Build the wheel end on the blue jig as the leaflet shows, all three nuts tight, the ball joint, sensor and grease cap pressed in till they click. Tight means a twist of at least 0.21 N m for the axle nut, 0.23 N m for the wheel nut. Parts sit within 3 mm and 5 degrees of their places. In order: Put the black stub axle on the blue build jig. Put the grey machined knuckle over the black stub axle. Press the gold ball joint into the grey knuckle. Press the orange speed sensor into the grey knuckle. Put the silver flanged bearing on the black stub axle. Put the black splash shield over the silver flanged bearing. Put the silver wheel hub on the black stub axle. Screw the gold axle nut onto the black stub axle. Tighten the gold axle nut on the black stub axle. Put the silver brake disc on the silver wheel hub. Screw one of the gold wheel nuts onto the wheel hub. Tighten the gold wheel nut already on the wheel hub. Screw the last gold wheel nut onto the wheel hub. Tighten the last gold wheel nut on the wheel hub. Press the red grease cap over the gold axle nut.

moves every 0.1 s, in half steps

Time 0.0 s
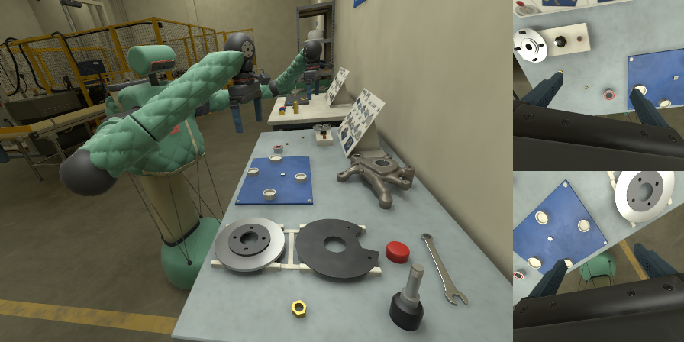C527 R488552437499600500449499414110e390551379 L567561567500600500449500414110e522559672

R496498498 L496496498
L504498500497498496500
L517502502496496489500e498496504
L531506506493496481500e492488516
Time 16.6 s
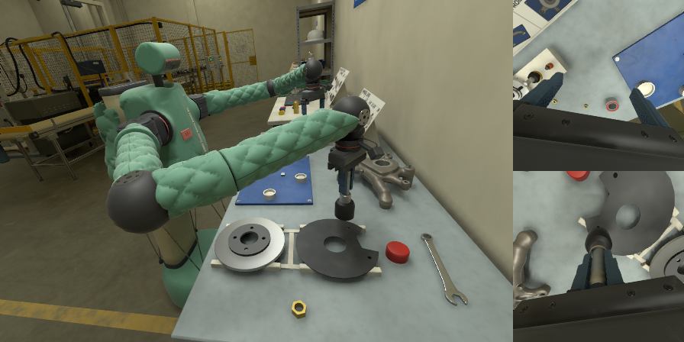C527 R551595398500600500423500436020e437554344 L563581546500600500418500443110e516555660

R467488588
R469488587
R468490589e528500516
R468490589 Le507508490
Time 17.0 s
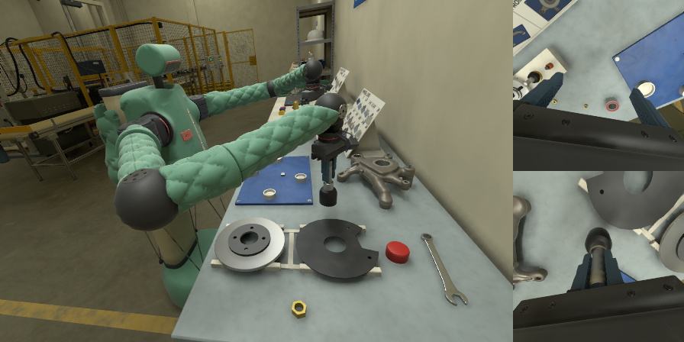C527 R545596416499600500423500436020e440554346 L563581546500600500418500443110e516556660

R468488585e533500518
R465484587 Le506498492
R463496586e537512520
R466488586
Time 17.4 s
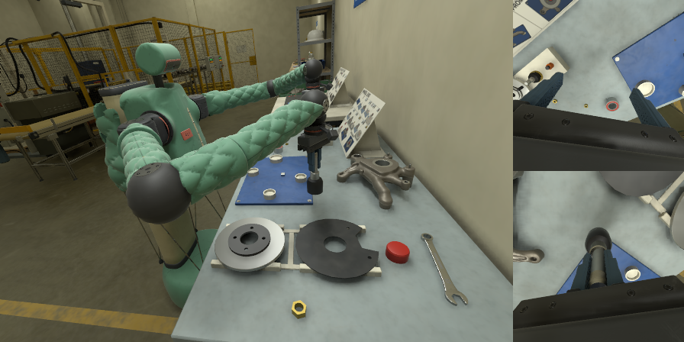C527 R537596434500600500423500436020e444552348 L563581546500600500418500443110e516556660

R466496586
R467488586
R467490586e546496529
R466490586
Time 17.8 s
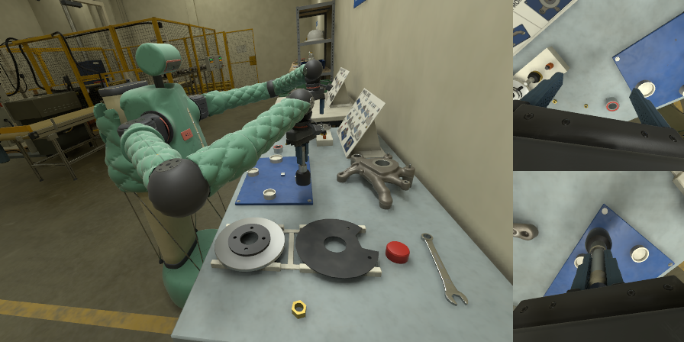C527 R530596453500600500423500436020e452553353 L563581546500600500418500443110e516556660

R466490584
R465492583
R466492581e549500537
R466494579
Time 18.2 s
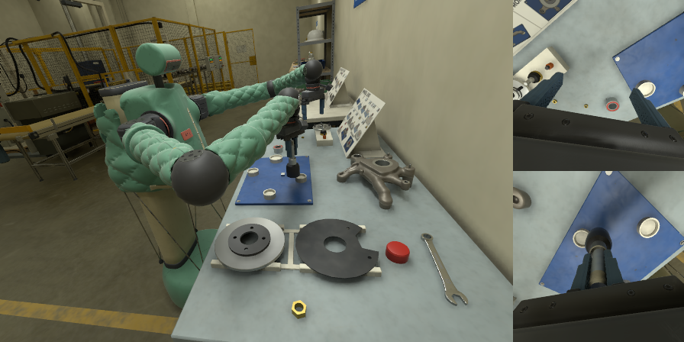C527 R523597471500600500423500436020e461553360 L563581547500600500418500443110e516556660

R475492561
R485488541
R490488520
hold
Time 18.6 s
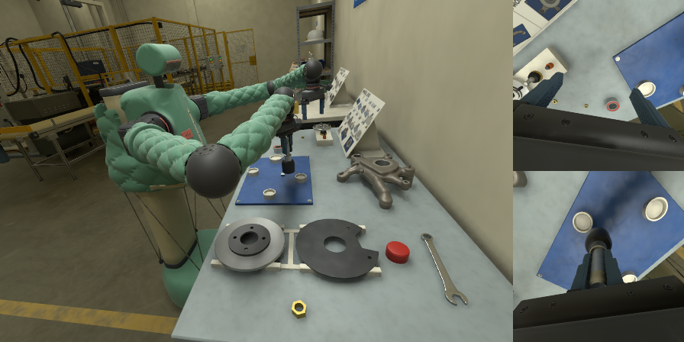C527 R520597479500600500423499436020e467552365 L563581547500600500418500443110e516556660

R497490496
hold
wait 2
R496490498
R497490496
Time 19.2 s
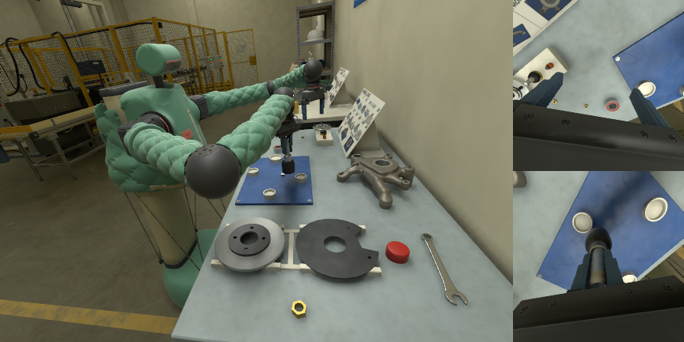C527 R520597478500600500423499436020e467552365 L563581547500600500418500443110e516556660

hold
hold
hold
R494494508
R490496517
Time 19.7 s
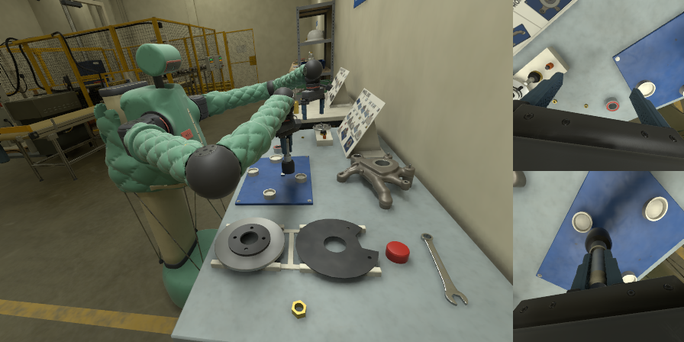C527 R520598479500600500423500436020e467553365 L563581547500600500418500443110e516556660

R483498525e517502515
R481500531
R482502533
R484504532
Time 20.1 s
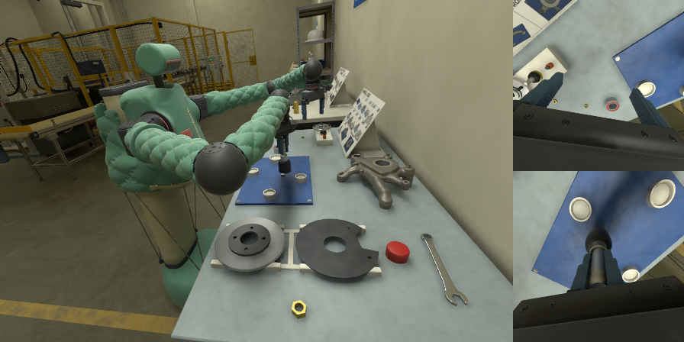C527 R517600486500600500423500436020e471553368 L563581547500600500418500443110e516556660

R485508526
R488512521
R493510510
R496504503
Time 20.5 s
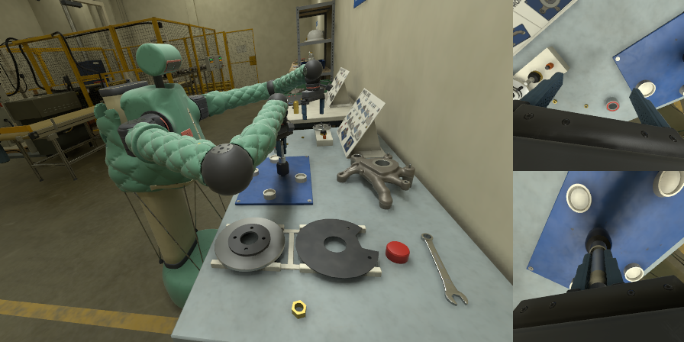C527 R515604490500600500423499436020e474555371 L563581547500600500418500443110e516556660

R496498498
hold
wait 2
R498490499
R498492499
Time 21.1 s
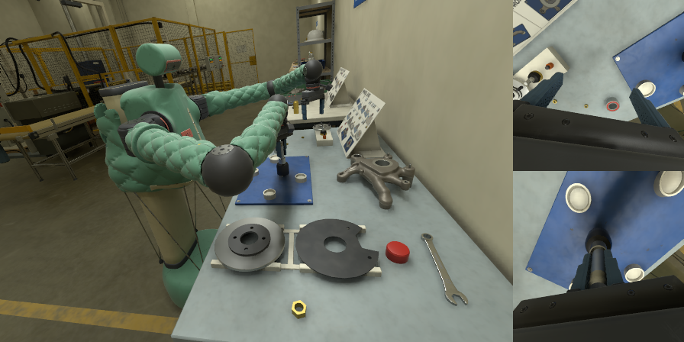C527 R515605490500600500423499436020e474556371 L563581547500600500418500443110e516556660

R498494499
R498494499
R496494500
R496494500
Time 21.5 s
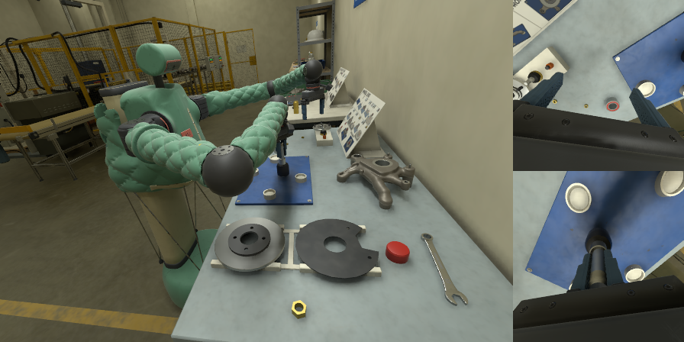C527 R515605490500600500423500436020e474556371 L563581547500600500418500443110e516556660

R497496501
R498498499
R496500498
R498490499500500500500
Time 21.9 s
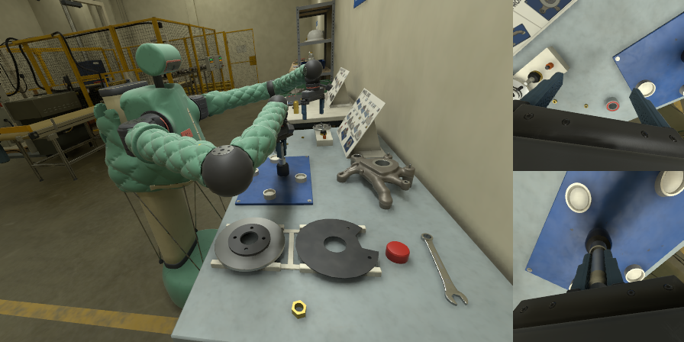C527 R515605490500600500423500436020e474556371 L563581547500600500418500443110e516556660

hold
hold
hold
hold
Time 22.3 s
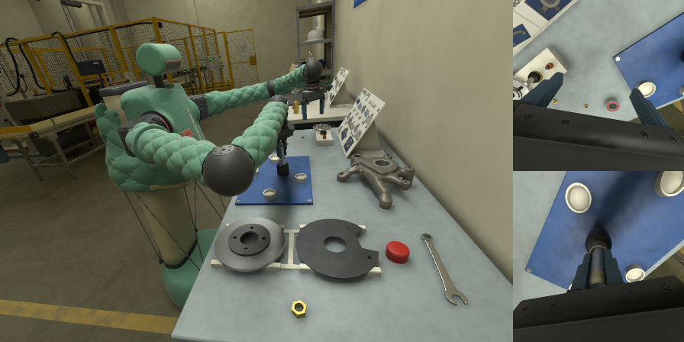C527 R515605490499600499423499436020e474556371 L563581547500600500418500443110e516556660

hold
hold
R496492498
R494492499
hold
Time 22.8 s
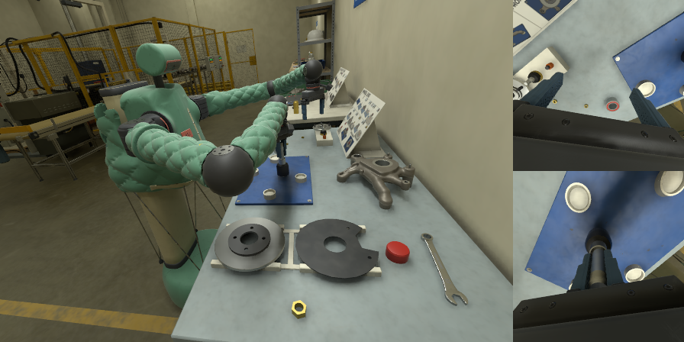C527 R515605490500600499423499436020e474556371 L563581547500600500418500443110e516556660

R496494498
R498494499500506500500
R498494499500510500500
R498494499500512500500
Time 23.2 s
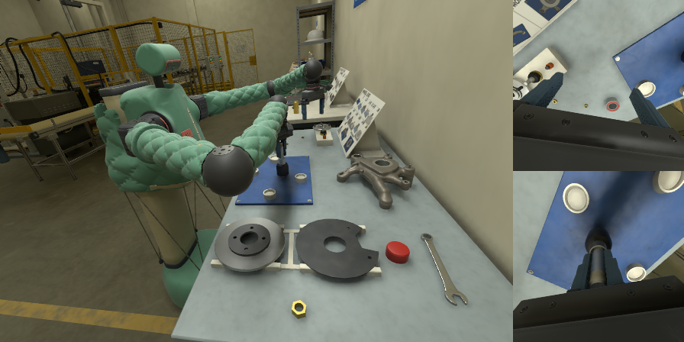C527 R515605490499600499420499440020e474556371 L563581547500600500418500443110e516556660

R498492499501514498500
R496492498501514498500
R496494498500512500500
R498492499500512500500
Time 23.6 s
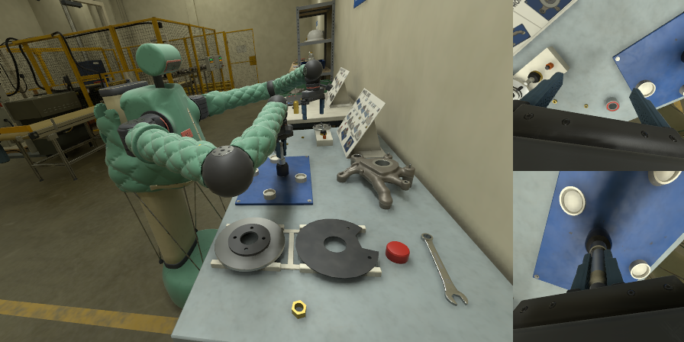C527 R515605490499600500414499448020e474557371 L563581547500600500418500443110e516556660

R498492499500514500500
R498492499500514500500
R496494498500512500500
R496492498500512500500
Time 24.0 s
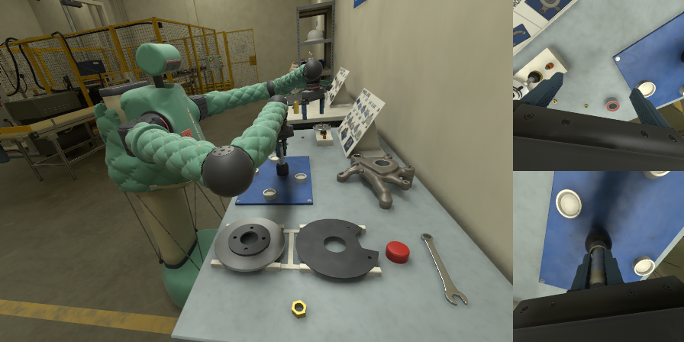C527 R515605490499600500410499457020e474557371 L563581547500600500418500443110e516556660

R496492498500514500500
R498494499500514500500
R498494499500512500500
R498492499500512500500
